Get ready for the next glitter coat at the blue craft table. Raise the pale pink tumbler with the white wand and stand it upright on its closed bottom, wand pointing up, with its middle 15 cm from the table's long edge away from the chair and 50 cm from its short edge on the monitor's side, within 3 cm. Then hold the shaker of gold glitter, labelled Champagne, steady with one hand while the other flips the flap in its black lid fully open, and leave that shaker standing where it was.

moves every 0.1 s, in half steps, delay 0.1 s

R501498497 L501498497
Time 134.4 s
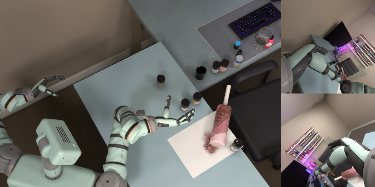C564 R535764367554494584584507446081t513490603i518589604m503589605e479826381 L411799406599502488489478403081t513510603i518411604m503411605e313845398

R506506499496500502500
R514516502488500503500
R521526508482500504500 L501496497
R527536510478500506500
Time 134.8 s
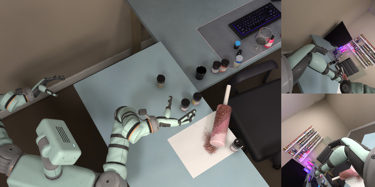C564 R537767368554500584584505446081t513490603i518589604m503589605e479827381 L411799406599502488489478403081t513510603i518411604m503411605e313845398

R537548513470500507500
R546560518461500512500
R551568520457502512500e533546491
R554572521457502512500e538552487
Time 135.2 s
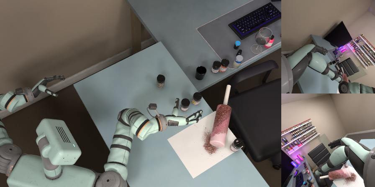C564 R545780372553525581584496446081t513490603i518589604m503589605e483832381 L411799406599502488489478403081t513510603i518411604m503411605e313845398

R555574523455500512500e533550486
R553572524455500512500e533548485
R553574524455500512500
R553572524455500512500
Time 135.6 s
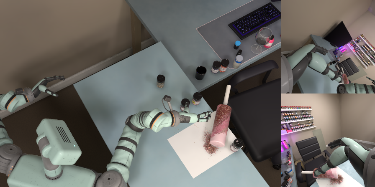C564 R558798378550556566584485448081t513490603i518589604m503589605e491843378 L411799406599502488489478403081t513510603i518411604m503411605e313845398

R554572525455500512500
R554574525457500512500
R554574525457500512500
R555574527456500510500e535534470
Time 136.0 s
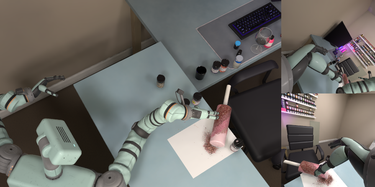C564 R570816383543580541586476455081t513490603i518589604m503589605e497852373 L411799406599502488489478403081t513510603i518411604m503411605e313845398

R553574528456500510500e536528470
R552574526457500512500e534518473
R552576526457500512500e533510476
R553576528459500511500e532502478
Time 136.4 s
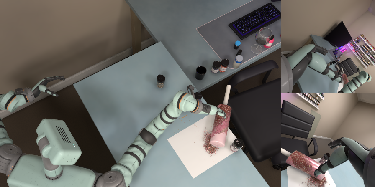C564 R583837389534594506589470465081t513490603i518589604m503589605e507858366 L411799406599502488489478403081t513510603i518411604m503411605e313845398

R546578523464500508500
R535580514474500506500
R524568504486498502500
R513548498
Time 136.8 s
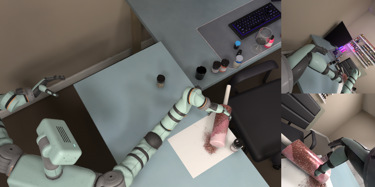C564 R591853392529595486590468471081t513490603i518589604m503589605e511859363 L411799406599502488489478403081t513510603i518411604m503411605e313845398

R503526496502500499500
R499508498
hold
hold
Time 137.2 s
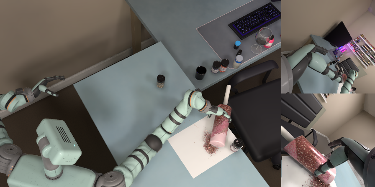C564 R593859392529595486590468472081t513490603i518589604m503589605e511863360 L411799406599502488489478403081t513510603i518411604m503411605e313844398

hold
hold
R498494496
R498492496
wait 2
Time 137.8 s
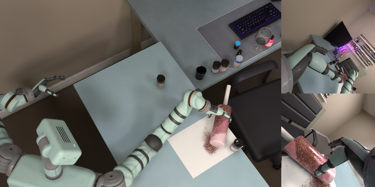C564 R593858392529595486590468472081t513490603i518589604m503589605e511862360 L411799406599502488489478403081t513510603i518411604m503411605e313845398

hold
R503516496
R508534494
R512546492
R514552491
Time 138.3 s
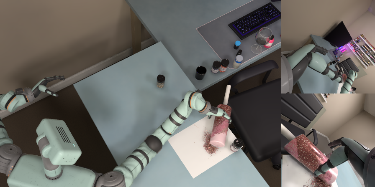C564 R594864391529594486590468472081t513490603i518589604m503589605e512866358 L411799406599502488489478403081t513510603i518411604m503411605e313845398

R514548491
R511540490
R509532491
R506524495
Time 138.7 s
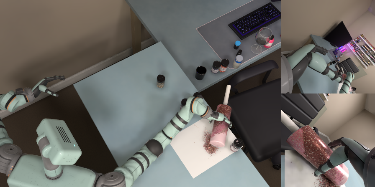C564 R597874390529595486590468472081t513490603i518589604m503589605e512869355 L411799406599502488489478403081t513510603i518411604m503411605e313845398

R505512496
hold
hold
hold
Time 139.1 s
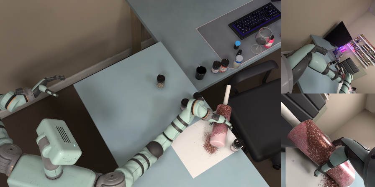C564 R598877389529595486590468472081t513490603i518589604m503590605e513871354 L411799406599502488489478403081t513510603i518411604m503411605e313845398

Rt500501501i500499501m500498500
Rt500505501i500495501m500495500
Rt500504501i500495501m500495500
Rt500508501i500501500m500495500
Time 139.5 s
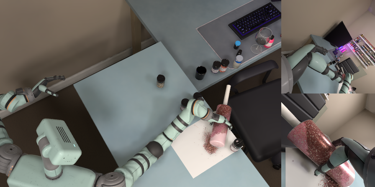C564 R598877389529595486590468472081t513492604i518587605m503587605e513871354 L411799406599502488489478403081t513510603i518411604m503411605e313845398

Rt500503501m500495500
Rt500501500m500495500
Rm500495500
Rm500495500
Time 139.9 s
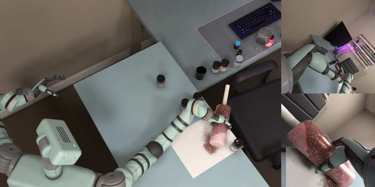C564 R598877389529595486590468472076t513495605i518587605m503581605e513871354 L411799406599502488489478403081t513510603i518411604m503411605e313845398

Rt500509501i500495501m500498500
Rt500522502i500487503m500495500
Rt501533500i499481503m500490500
Rt501532499
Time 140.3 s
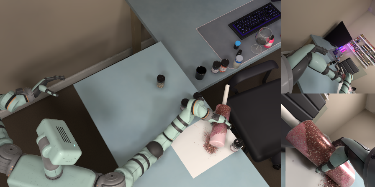C564 R598877389529595486590468472071t513498605i518583606m504579605e513871354 L411799406599502488489478403081t513510603i518411604m503411605e313845398

Rm500490499
hold
hold
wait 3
R496494497 L498494496
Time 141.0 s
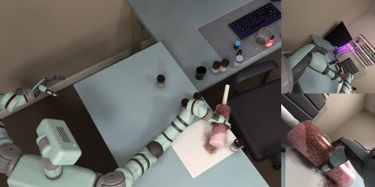C564 R598877389530594486590468472070t513498605i517583606m503578605e513871354 L411799406599502488489478403081t513510603i518411604m503411605e313845398

R496482497e498482501 L497482495502500499500e485478487
R498464496502500499500e492456502 L497466493e472450473
R497446495e487432502 L495452489e474438468
R495436494e489422501 L493446490e479434470
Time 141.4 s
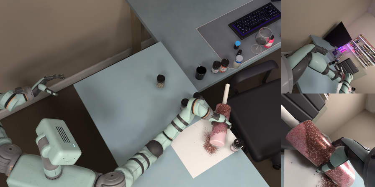C564 R598874389529595486590468472070t513497605i517582606m503578605e512867354 L411795406599502488489479403081t513510603i518411604m503411605e310838396

R496440497e493422499 L496448495e484438475
R497452499t502533499i500488501e496428495 L498456501500500500500e490448478
R498458501e497432493 L499462503e492454477
R497460499e498434492 L498464501e492456479
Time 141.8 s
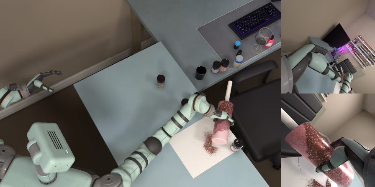C564 R598862389530595486590468472069t512497605i517580607m503578605e510851354 L410784404599501488488479403081t513510603i518411604m503411605e306824390

R496458497e500434491 L497460499e494454483
R496460497e502434490 L497462499e494456483
R497460499e504432489 L497464499e495458485
R497462499e505430491 L498466501e497458484
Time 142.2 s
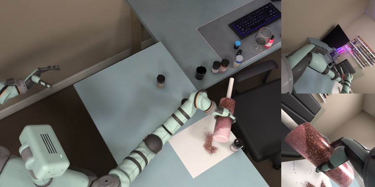C564 R598854389530594486590467471069t513498605i517580607m503578605e509837352 L411775405599502488488479403081t513510603i518411604m503411605e304813385

R497468499e506430488 L499472503e495460485
R496480500498498501500e507438488 L499482503498500501500e495468485
R496492497 L498494501e498482492
R496496497500500500500
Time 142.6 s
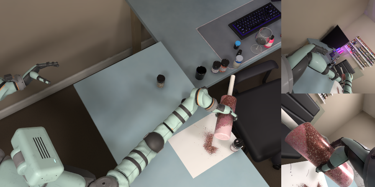C564 R598848389530594486590467472069t513498605i517580607m503578605e510823349 L411770405599502488488478403081t513510603i518411604m503411605e303804381

hold
hold
hold
R478490504508498494500i500489501m500491500
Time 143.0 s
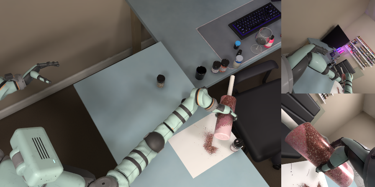C564 R598849390529594485590468472069t513498605i517580607m503578605e511822349 L411770406599502488488478403081t513510603i518411604m503411605e302804381

R456490514516494488500
R442492523522492485500
R439494529525488484500
R446496526527486483500
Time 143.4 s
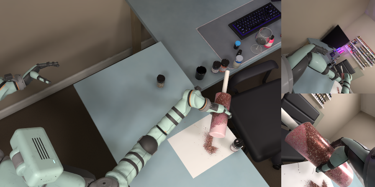C564 R589848394538592500589463472069t513498605i518580607m503578606e499838348 L411770406599502488488478403081t513510603i518411604m503411605e303803381

R457498520525484484500
R469498519526482485500
R478498515527480487500
R485498511526478490500
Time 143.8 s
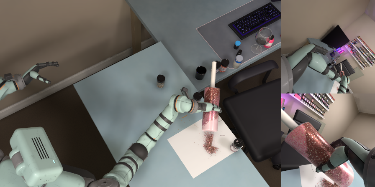C564 R581849400547586521588458475069t513498605i518580607m503578606e493847344 L411770406599502488488478403081t513510603i518411604m503411605e302803381

R493498508525478493500
R498496505525476493500
R501496502525474493500
R502498499525474493500
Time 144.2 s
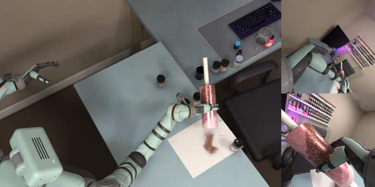C564 R579849403546576545588457482069t512498605i518580607m503578606e492855336 L411770406599502488488478403081t513510603i518411604m503411605e303803381

R504498498524474495500
R505498496522472496500
R505496491522470496500
R501498488522470499500
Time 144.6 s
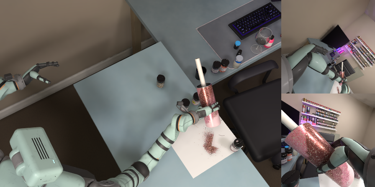C564 R580849404538564567589455493069t512498605i517580607m503578606e496860325 L411770406599502488488478403081t513510603i518411604m503411605e303803381

R500496487522470499500
R495496485520468500500
R491496482517468503500
R488496479515466504500
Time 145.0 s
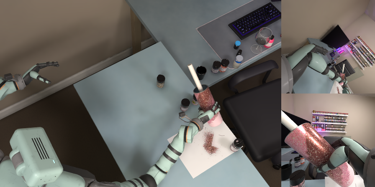C564 R579849403520552583589454507069t511498605i517580607m503578606e505862311 L411770406599502488488478403081t513510603i518411604m503411605e303803381

R483496477515466504500t504533499i500490501
R475494474513466505500
R469494472511466508500
R462494471507466510500
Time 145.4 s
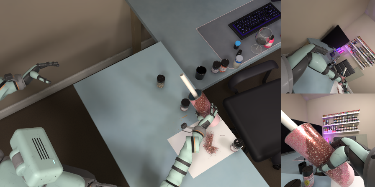C564 R572849399494542591586455527069t512498605i517580607m503578606e521852287 L411770406599502488488478403081t513510603i518411604m503411605e303804381

R455494470507464510500
R449496467506464513500e574360450
R445496464502468514500e553372471
R437492465499466516500e537386485
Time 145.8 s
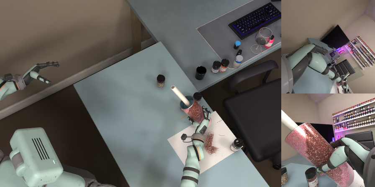C564 R561849392467535587580461546069t512498605i517580607m503578606e535826275 L411770406599502488488478403081t513510603i518411604m503411605e303804381

R432492464499466516500e524408495
R427492463497468517500
R423490463495468518500
R419492463496468520500
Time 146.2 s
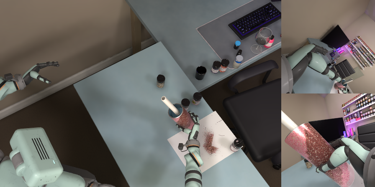C564 R545849384443530576571472565069t512498605i517580607m503578606e539809273 L411770406599502488488478403081t513510603i518411604m503411605e303804381

R416490462497470521500
R414492463495470522500
R412492464495470522500
R410492463495472522500
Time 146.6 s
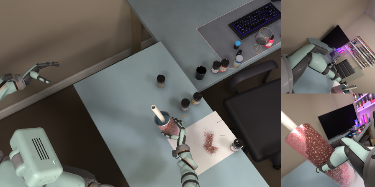C564 R528849377425523562560484578069t512498605i517580607m503578606e539803272 L411770406599502488488478403081t513510603i518411604m503411605e303804381

R410492463493472523500t505533499i500491501
R410496463493474523500
R415502465495476522500
R442522475496482515500
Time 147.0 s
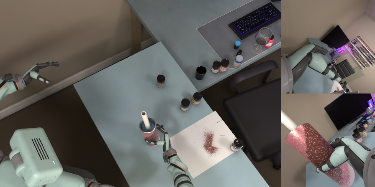C564 R507848368411510545545497589069t513498605i517580607m503578606e539800272 L411770406599502488488478403081t513510603i518411604m503411605e303803381

R470540488499490507500
R489536496499496503500
R497524499
R499516498
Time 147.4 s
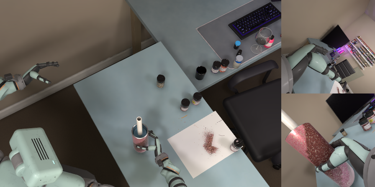C564 R498855365407503537537502593069t513498605i517580607m503578606e539809272 L411770406599502488488478403081t513510603i518411604m503411605e303804381

R499512498
hold
Rt502533499
R496496497
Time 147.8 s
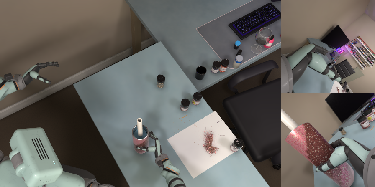C564 R499859365407503537537503593069t513498605i517580607m503578606e538812272 L411770406599502488488478403081t513510603i518411604m503411605e303803381

hold
Rt502525501i500493502m500493500 L499498498
R499498498t501508501i500498500m500497500 L510502502
R499500498t501499500i500501500m500499500 L521508508501500502500
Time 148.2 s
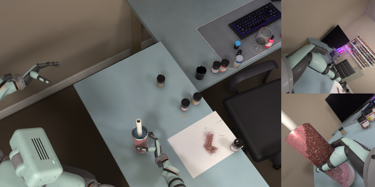C564 R498859365407503537537503593069t512499605i517581607m503580606e538812272 L411770406599502488488478403081t513510603i518411604m503411605e304804382

Rt501497500m500499500 L529514511502502504500
Rt501497500i500501500m500501500 L534516511502502504500
Rt501498500m500502500 L548520517503502505500
R501498497t501496499i500501500m501507500 L561526522505504506500
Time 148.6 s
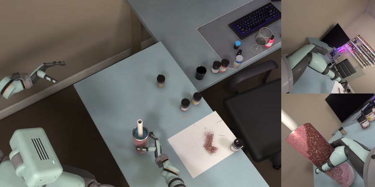C564 R499860365407503537537503593074t512495605i517582606m503580606e538812272 L418773408599504487488478403081t513510603i518411604m503411605e308805385

R524498489t501495499i500504499m501508500 L567532526505504506500
R549494481i500505499 L572534526503504507500
R565492478t500498499 L574532525503504507500
R571492486500504496500i501503499 L572532526504504509500
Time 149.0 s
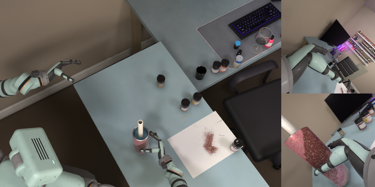C564 R506859362407503537537503593081t513490603i517586605m504589606e539808272 L435782415598511483485481403081t513510603i518411604m503411605e326808394

R563488526498510490500 L572534526506504508500
R551482566493516486500 L570534527505504506500
R537484589491520482500i500503499 L571534528503502507500
R526486596491520480500 L571534528503502507500
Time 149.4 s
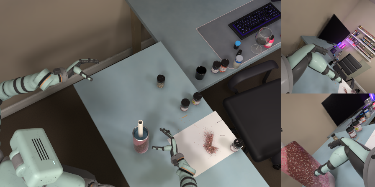C564 R519858369410510543543502590081t513490603i518587605m504589606e539806275 L450789420597516480482483403081t513510603i518411604m503411605e337809397

R518488600488522479500 L572532526503504507500
R514492600488524479500 L570532527503504507500
R512496600489526481500 L570532527505502506500
R510500601487526482500 L570532527505502506500
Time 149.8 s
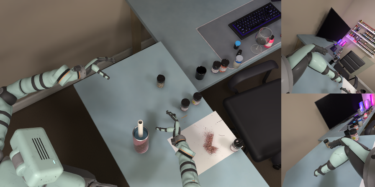C564 R525857391420527554557502582081t513490603i518589604m504589606e540810284 L467798426595523477480485403081t513510603i518411604m503411605e352809398

R508504602487524482500 L562528524503502507500
R508506602487524482500 L549522519503502505500
R509510600488522484500 L532514511
R510516597490522487500 L517504508503500501500
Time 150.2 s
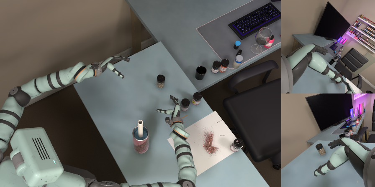C564 R528859414435541564571501571081t513490603i518589604m504589606e539817300 L482805432592528475478486403081t513510603i518411604m503411605e367807397

R511520590490520489500 L511502504
R513520580491516491500 L511504504
R511516557492512493500 L512504503501500502500
R505508535496510495500 L512502501
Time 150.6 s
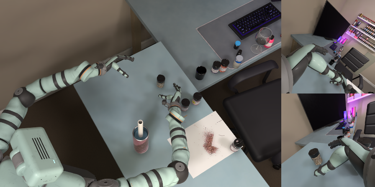C564 R533865436448551569580500560081t513490603i518589604m504589606e531821322 L486807434592530475478487403081t513510603i518411604m503411605e373807396

R501502515 L506498499
R495498504499502498500
hold
L495498498
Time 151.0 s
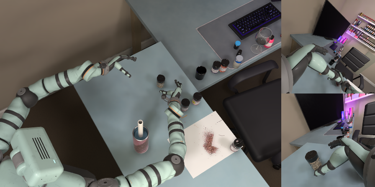C564 R534866439451553569582500558081t513490603i518589604m504589606e530822325 L488808434592530475478487403081t513510603i518411604m503411605e374806395

R496496497
hold
L496494495
R496496495 L495494494
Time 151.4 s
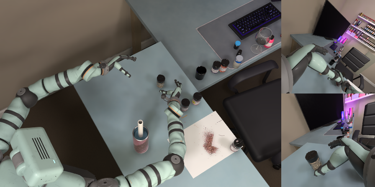C564 R534866440451553569582500557081t513490603i518589604m504589606e530822325 L488808434592530475478487403081t513510603i518411604m503411605e374806395

hold
hold
L496496497
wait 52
L496498497
L496502497
